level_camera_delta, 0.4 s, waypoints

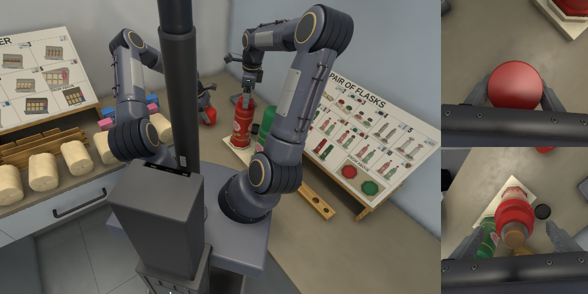R 128 550 786, 0 100 0, 18 0 98, 100. L -20 771 928, 41 91 -11, -24 0 -97, 69. Base. Camera 819, 3 73 68, 100 -4 0

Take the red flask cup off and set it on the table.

R500545501500500500466 L501511500500500500530 B500500500
